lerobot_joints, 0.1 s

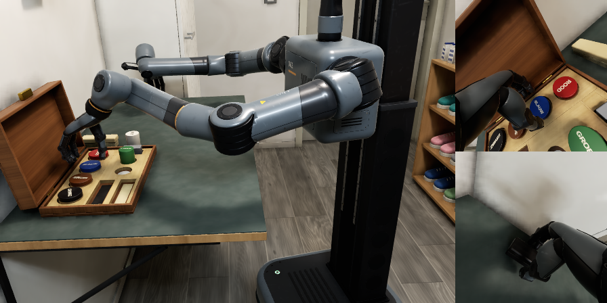R joints 30 71 -22 74 37 -102 101, 522 -662 835, 0 0 -100, -27 -96 0, 54, tips 17 12 124, 27 82 125, 6 82 125, -16 82 121. L joints 74 23 -58 70 48 -69 44, 722 -43 863, 0 0 -100, -96 28 0, 60, tips 17 -8 124, 27 -85 125, 6 -85 125, -16 -84 121. Torso joints 504. Base. Camera 535 991 1296, -18 -89 -41, -98 21 -4
{"right_j1.pos": 30.1, "right_j2.pos": 70.7, "right_j3.pos": -21.8, "right_j4.pos": 73.9, "right_j5.pos": 37.2, "right_j6.pos": -102.2, "right_j7.pos": 100.7, "right_grip.pos": 56, "right_thumb_x.pos": 16.7, "right_thumb_y.pos": 11.9, "right_thumb_z.pos": 123.8, "right_index_x.pos": 26.8, "right_index_y.pos": 82.1, "right_index_z.pos": 125.0, "right_middle_x.pos": 5.6, "right_middle_y.pos": 82.1, "right_middle_z.pos": 124.8, "right_ring_x.pos": -15.8, "right_ring_y.pos": 82.3, "right_ring_z.pos": 120.6, "left_j1.pos": 74.1, "left_j2.pos": 22.7, "left_j3.pos": -58.3, "left_j4.pos": 69.9, "left_j5.pos": 48.1, "left_j6.pos": -69.0, "left_j7.pos": 43.9, "left_grip.pos": 63, "left_thumb_x.pos": 16.6, "left_thumb_y.pos": -8.2, "left_thumb_z.pos": 124.1, "left_index_x.pos": 27.0, "left_index_y.pos": -85.2, "left_index_z.pos": 125.0, "left_middle_x.pos": 5.6, "left_middle_y.pos": -84.6, "left_middle_z.pos": 125.0, "left_ring_x.pos": -15.9, "left_ring_y.pos": -83.7, "left_ring_z.pos": 121.4, "t1.pos": 504.2, "forward.pos": 0.0, "left.pos": 0.0, "turn_left.pos": 0.0}

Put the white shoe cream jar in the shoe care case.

{"right_j1.pos": 30.0, "right_j2.pos": 70.6, "right_j3.pos": -21.8, "right_j4.pos": 73.9, "right_j5.pos": 37.2, "right_j6.pos": -102.0, "right_j7.pos": 100.8, "right_grip.pos": 56, "right_thumb_x.pos": 16.6, "right_thumb_y.pos": 11.6, "right_thumb_z.pos": 123.8, "right_index_x.pos": 27.0, "right_index_y.pos": 81.3, "right_index_z.pos": 124.6, "right_middle_x.pos": 5.6, "right_middle_y.pos": 81.5, "right_middle_z.pos": 124.3, "right_ring_x.pos": -15.9, "right_ring_y.pos": 82.1, "right_ring_z.pos": 120.6, "left_j1.pos": 75.8, "left_j2.pos": 23.3, "left_j3.pos": -58.0, "left_j4.pos": 70.1, "left_j5.pos": 49.7, "left_j6.pos": -70.2, "left_j7.pos": 43.7, "left_grip.pos": 63, "left_thumb_x.pos": 16.7, "left_thumb_y.pos": -8.3, "left_thumb_z.pos": 124.0, "left_index_x.pos": 26.9, "left_index_y.pos": -85.1, "left_index_z.pos": 125.0, "left_middle_x.pos": 5.6, "left_middle_y.pos": -85.0, "left_middle_z.pos": 125.0, "left_ring_x.pos": -16.2, "left_ring_y.pos": -85.5, "left_ring_z.pos": 121.3, "t1.pos": 506.2, "forward.pos": 0.0, "left.pos": 0.0, "turn_left.pos": 0.0}
